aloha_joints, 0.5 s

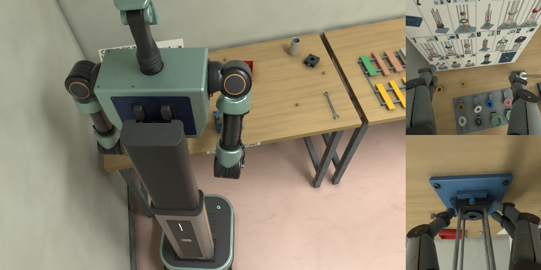R joints -31 -5 106 6 -45 -110, 349 -188 896, 51 12 -85, -23 97 0, 68, tips 0 -43 146, 12 42 147, -12 42 147. L joints -12 0 131 0 -90 90, 437 238 1093, 48 0 -88, 0 -100 0, 126, tips 0 75 145, 12 -74 147, -12 -74 147. Torso joints 943. Base. Camera -661 -264 2317, 54 11 -84, 7 -99 -9
[-0.206, 0.000, 2.281, -0.001, -1.577, 1.570, 1.00, 0.000, 0.075, 0.145, 0.012, -0.074, 0.147, -0.012, -0.074, 0.147, -0.544, -0.084, 1.859, 0.112, -0.780, -1.923, 0.54, 0.000, -0.043, 0.146, 0.012, 0.042, 0.147, -0.012, 0.042, 0.147, 0.943, 0.000, 0.000, 0.000]

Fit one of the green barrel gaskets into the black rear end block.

[-0.206, -0.001, 2.282, -0.001, -1.577, 1.570, 1.00, 0.000, 0.075, 0.145, 0.012, -0.074, 0.147, -0.012, -0.074, 0.147, -0.625, -0.069, 1.941, 0.130, -0.781, -1.924, 0.55, 0.000, -0.043, 0.145, 0.012, 0.043, 0.147, -0.012, 0.043, 0.147, 0.943, 0.000, 0.000, 0.000]
